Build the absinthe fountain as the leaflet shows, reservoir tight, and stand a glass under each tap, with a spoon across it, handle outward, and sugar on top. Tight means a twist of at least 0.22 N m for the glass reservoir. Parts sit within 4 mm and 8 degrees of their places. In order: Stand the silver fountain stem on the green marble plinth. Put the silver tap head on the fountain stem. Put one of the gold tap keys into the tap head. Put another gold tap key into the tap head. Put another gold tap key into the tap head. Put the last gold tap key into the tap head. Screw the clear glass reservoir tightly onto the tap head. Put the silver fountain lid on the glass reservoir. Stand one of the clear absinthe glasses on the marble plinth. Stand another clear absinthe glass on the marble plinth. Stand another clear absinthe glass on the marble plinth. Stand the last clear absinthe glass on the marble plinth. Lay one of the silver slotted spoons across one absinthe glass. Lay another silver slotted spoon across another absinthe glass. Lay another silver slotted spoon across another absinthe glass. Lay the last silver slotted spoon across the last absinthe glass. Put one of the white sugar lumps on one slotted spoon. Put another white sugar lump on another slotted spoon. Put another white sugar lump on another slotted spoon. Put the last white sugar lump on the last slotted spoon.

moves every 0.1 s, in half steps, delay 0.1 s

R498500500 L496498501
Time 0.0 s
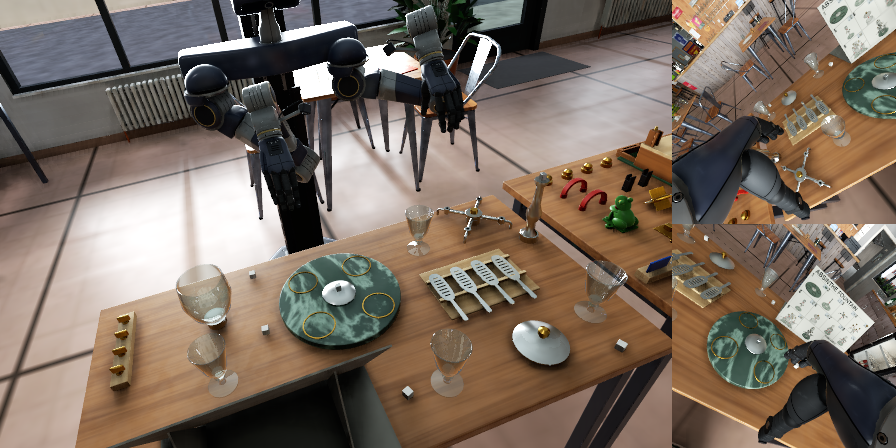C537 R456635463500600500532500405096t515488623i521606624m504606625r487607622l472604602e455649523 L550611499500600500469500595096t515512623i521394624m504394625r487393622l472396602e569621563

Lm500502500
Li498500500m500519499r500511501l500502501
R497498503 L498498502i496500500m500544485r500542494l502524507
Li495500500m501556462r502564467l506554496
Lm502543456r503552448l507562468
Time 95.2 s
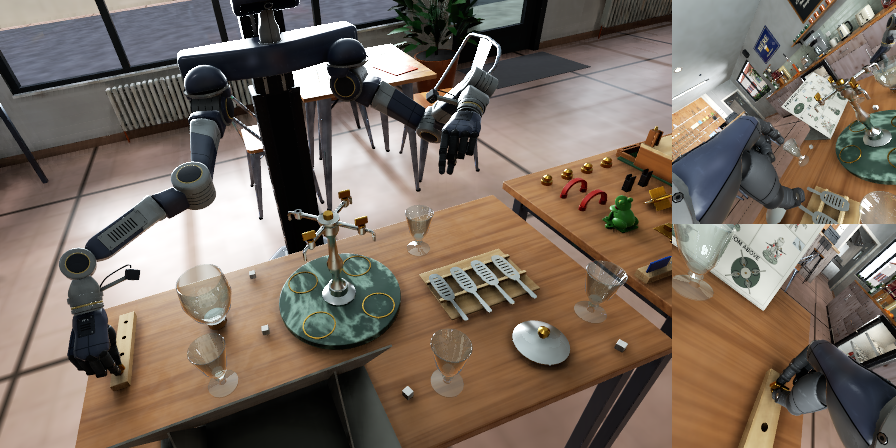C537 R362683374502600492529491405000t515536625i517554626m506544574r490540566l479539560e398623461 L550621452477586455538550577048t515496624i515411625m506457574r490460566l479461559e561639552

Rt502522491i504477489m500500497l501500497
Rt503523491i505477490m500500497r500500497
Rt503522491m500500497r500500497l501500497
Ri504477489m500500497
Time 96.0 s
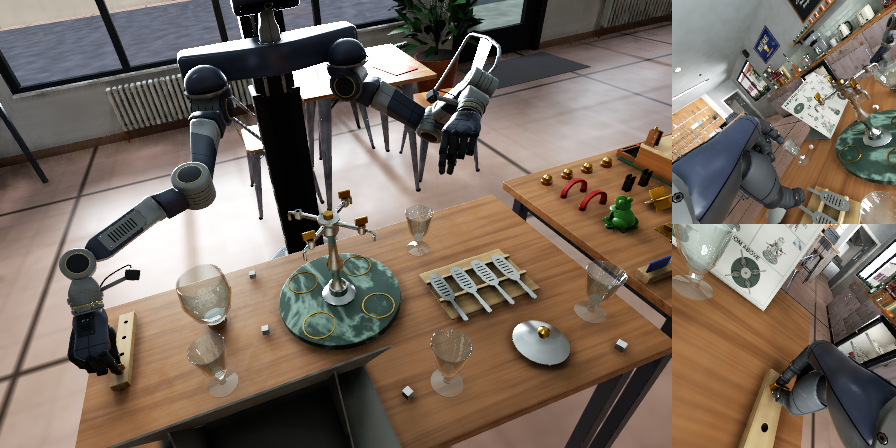C537 R362683374502600492529491405000t515537624i517552626m506544566r491540560l479539554e398624461 L550621452477586455538550577048t515496624i515411625m506457574r490460566l479461559e561639552

hold
R500496502
R500492502t504522491m500501499r500501499l500501499
R500484502
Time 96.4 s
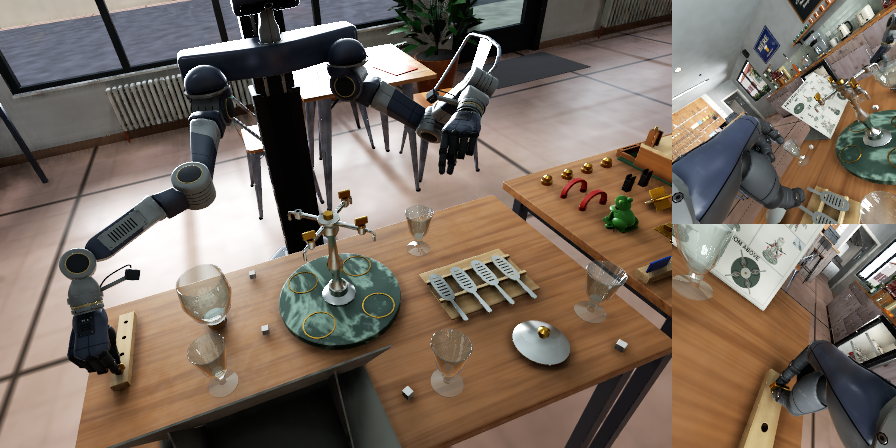C537 R362682374502600492529491405000t515537624i518552626m506544564r490541558l479540552e398623461 L550621452477586455538550577048t515496624i515411625m506457574r490460566l479461559e561639552

R500476502
R503466503r500501499l500501499
R505458505
R509448506
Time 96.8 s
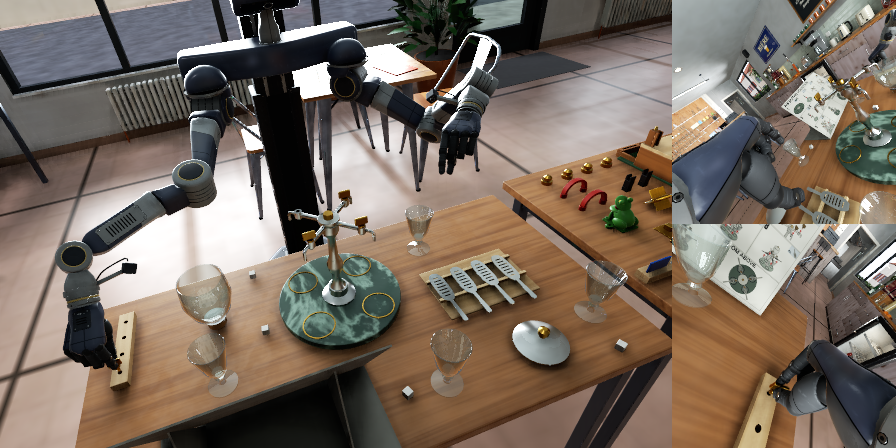C537 R362677374502600491529491405000t515537624i518552626m506545563r490542557l478542551e399622460 L550621452477586455538550577048t515496624i515411625m506457574r490460566l479461559e561639552

R514436507r499501499e523468495
R521430514
R530426518
R540430524
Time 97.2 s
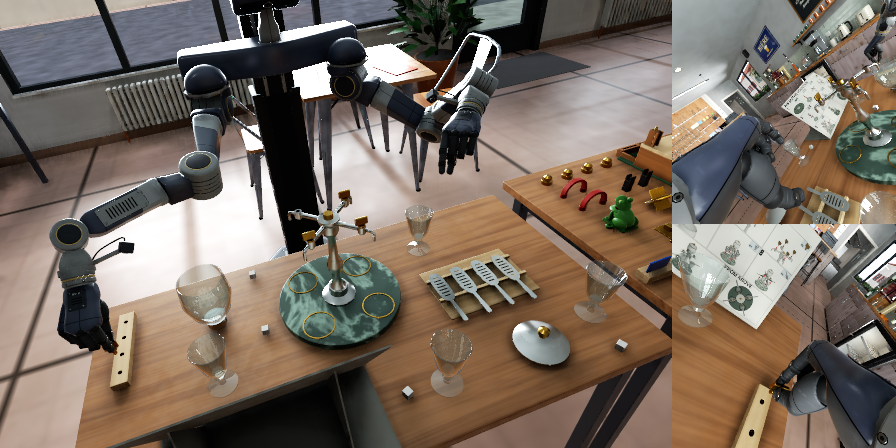C537 R366663376502600491529491405000t515537624i518552626m506545563r490543556l478542551e405616459 L550621452477586455538550577048t515496624i515411625m506457574r490460566l479461559e560639552

R547436531
R555442537e564478513
R562448540
R565452543
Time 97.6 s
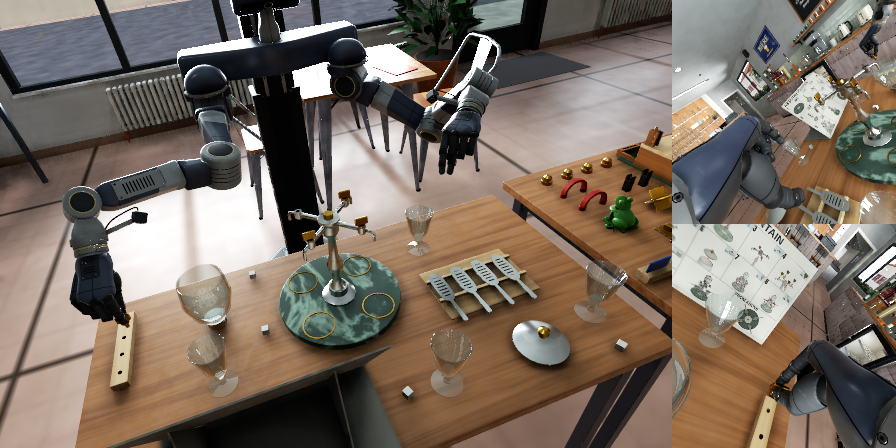C537 R377650382502600491529491405000t515537624i518552626m506545563r489543556l478542551e418611461 L550621452477586455538550577048t515496624i515411625m506457574r490460566l479461559e560639552

R563454546t505523491i503478490
R561454546e562484530
R559456547
R559456547
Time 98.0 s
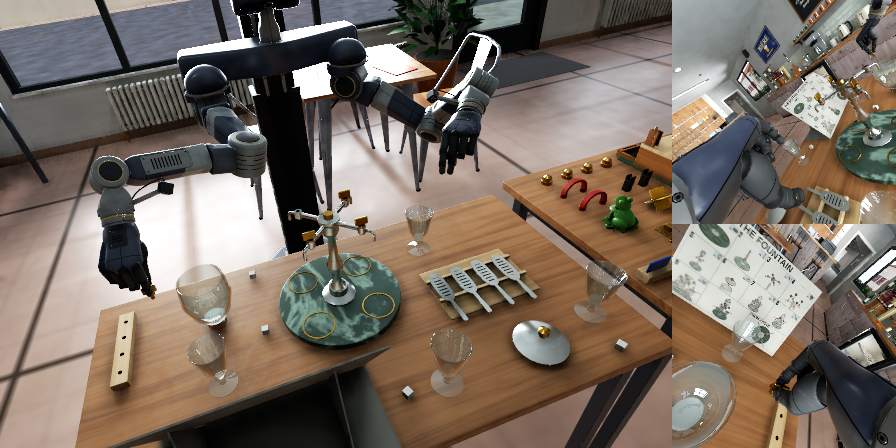C537 R391640392502600491529491405000t515538624i517552626m506545563r489543556l478542551e433609468 L550621452477586455538550577048t515496624i515411625m506457574r490460566l479461559e560639552

R559452545e551482536
R560450542 Le499500496
R560454542e547484539
R562458542
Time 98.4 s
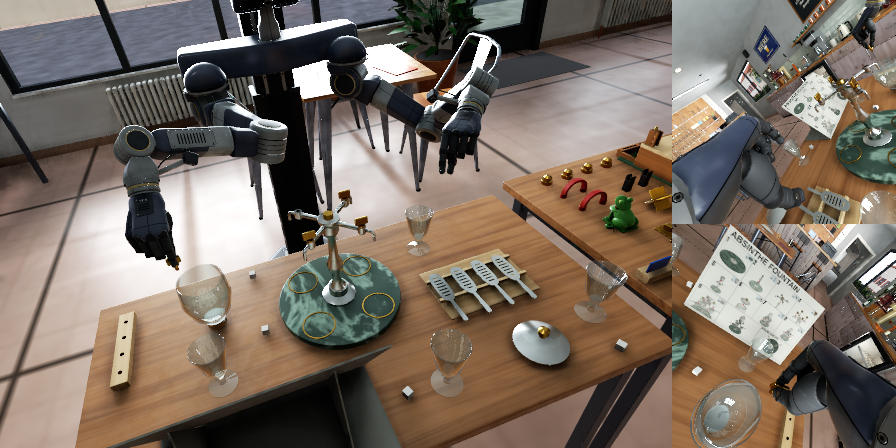C537 R404630401502600491529491405000t515538624i517552626m506545563r489543556l478542551e445605476 L550622453477586455538550577048t515496624i515411625m506457574r490460566l479461559e560639552

R564452542
R566460543
R569470545e542494554
R571474546
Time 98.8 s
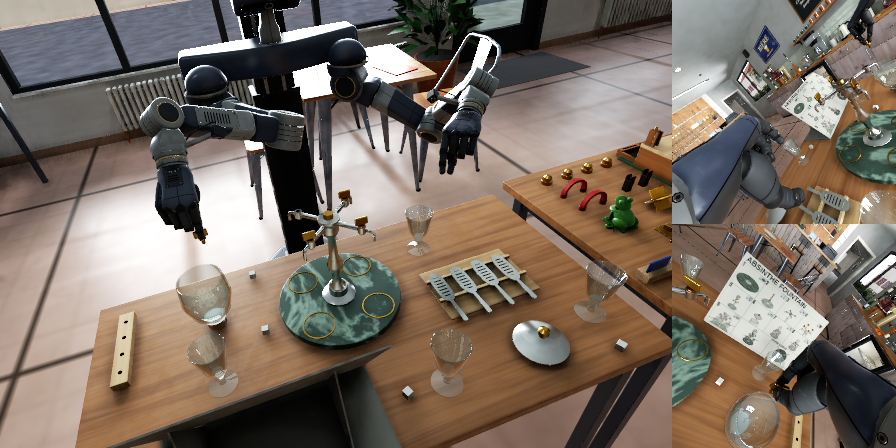C537 R417621409502600491529491405000t515538624i517552626m506545563r489543556l478542551e455604486 L550621452477586455538550577048t515496624i515411625m506457574r490460566l479461559e561639552

R574474548
R574476548
R575476545e529502561
R573480546 Le503502495
